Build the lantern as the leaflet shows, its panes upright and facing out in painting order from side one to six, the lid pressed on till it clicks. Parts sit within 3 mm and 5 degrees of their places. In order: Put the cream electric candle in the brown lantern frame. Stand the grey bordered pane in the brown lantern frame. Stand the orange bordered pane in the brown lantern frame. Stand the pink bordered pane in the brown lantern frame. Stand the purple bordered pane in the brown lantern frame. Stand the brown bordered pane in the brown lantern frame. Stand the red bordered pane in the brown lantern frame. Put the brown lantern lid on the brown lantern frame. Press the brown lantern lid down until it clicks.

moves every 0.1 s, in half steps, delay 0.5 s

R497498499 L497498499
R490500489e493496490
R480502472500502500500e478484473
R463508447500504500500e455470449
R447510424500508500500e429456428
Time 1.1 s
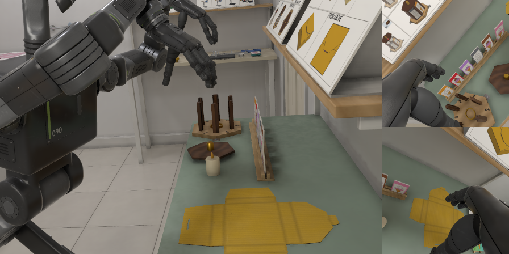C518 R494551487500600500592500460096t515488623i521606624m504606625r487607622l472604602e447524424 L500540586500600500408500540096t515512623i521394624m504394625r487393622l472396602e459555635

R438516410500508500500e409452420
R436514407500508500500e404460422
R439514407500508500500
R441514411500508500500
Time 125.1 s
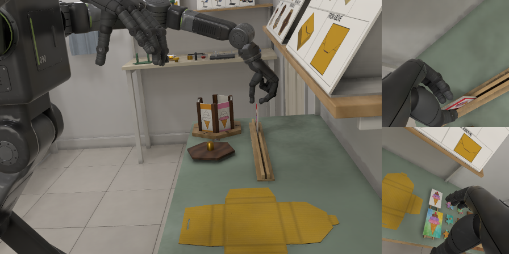C518 R472526426500600500594500466096t515488623i521606624m504606625r487607622l472604602e403513379 L550594579475597502404475509013t513483625i520455620m504454618r491462559l479462554e469518609

L487502502
L490498503
hold
hold
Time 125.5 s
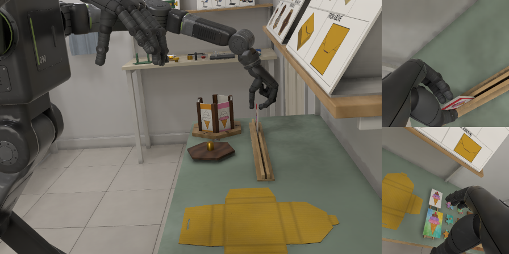C518 R471526426500600500594500466096t515488623i521606624m504606625r487607622l472604602e403513379 L549598579475597502404475509013t513483625i520455620m504454618r491462559l479462554e469520609

hold
Lt501489500
Lt500494501
Lt500494501
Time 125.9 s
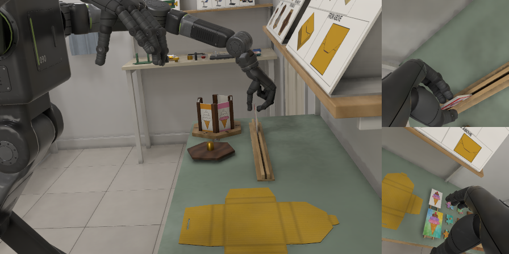C518 R471526426500600500594500466096t515488623i521606624m504606625r487607622l472604602e403513379 L547599579475597502404475509013t513483625i520455620m504454618r491462559l479462554e468519611

Lt500493501
Lt501491500
Lt502489499
Lt502487498
Lt503484496i500501499
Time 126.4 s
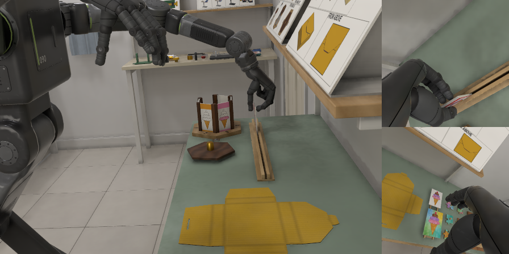C518 R471526426500600500594500466096t515488623i521606624m504606625r487607622l472604602e403513379 L547599579475597502404475509007t513476626i520455620m504454618r491462559l479462554e468519611

Lt503483496m501501499
Lt503483495i500504498m501503498
Lt502483494i500507496m501505496
Lt502482494m500506496
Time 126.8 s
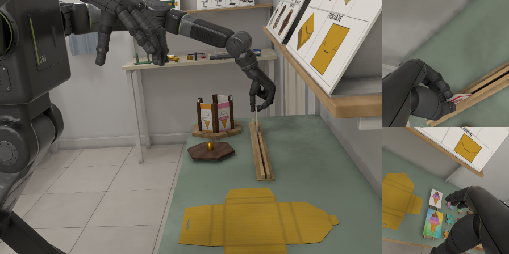C518 R471526426500600500594500466096t515488623i521606624m504606625r487607622l472604602e403513379 L547599580475597502404475509000t514469626i520454620m504453619r491462559l479462554e468519611

hold
L498490501
L498474501
L493450499
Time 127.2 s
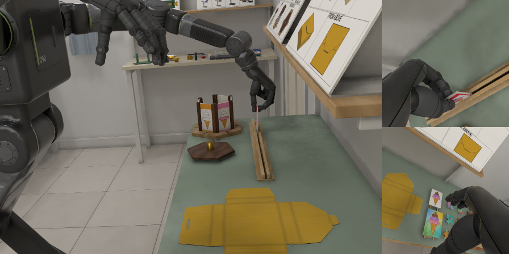C518 R471526426500600500594500466096t515488623i521606624m504606625r487607622l472604602e403513379 L547599580475597502404475509000t515465626i521452621m505451619r491462559l479462554e468519611

L485432496499502498500e489460523
L470424493500504500500e478452533
L454424493500506500500e473450540
L448426494500510500500
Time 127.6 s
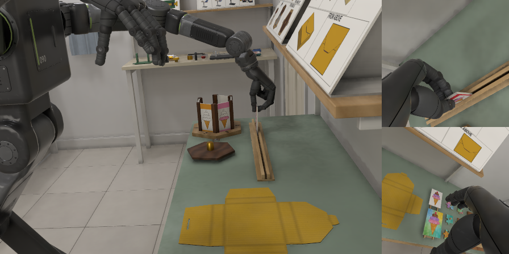C518 R471526426500600500594500466096t515488623i521606624m504606625r487607622l472604602e403513379 L547598579475597502404475509000t515465625i521452620m505452619r491462559l479462554e468519611

L454424496500514500500
L463420498500516500500
L471418501499518503500
L472430511499522503500
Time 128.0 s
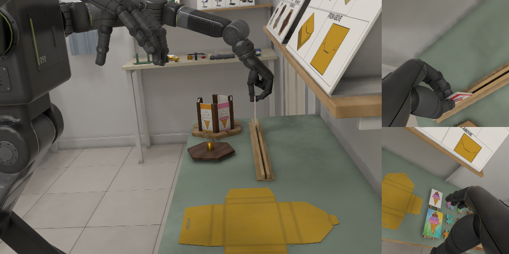C518 R471526426500600500594500466096t515488623i521606624m504606625r487607622l472604602e403513379 L544586579476597502404476511000t515465625i521452620m505452619r491462559l479462554e464511617

L469450522499528503500
L462474536500534500500e466492535
L459492544498538501500
L459500549498540501500
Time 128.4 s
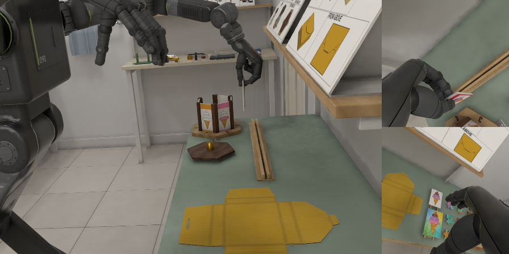C518 R471526426500600500594500466096t515488623i521606624m504606625r487607622l472604602e403513379 L536572578477597505405477519000t515465625i521452620m505452619r491462559l479462554e459504624

L460502551498540501500
L459502549498540501500
L459502549498540501500
L459502547498540501500
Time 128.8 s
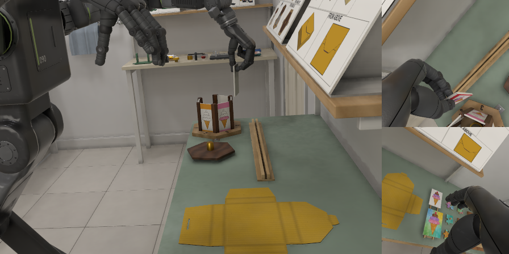C518 R471526426500600500594500466096t515488623i521606624m504606625r487607622l472604602e403514379 L530564583478597509410476537000t515465625i521452620m505452619r491462559l479462554e453503630

L458500550498542501500
L459500549499540503500
L460500551499540503500
L463502547498540501500
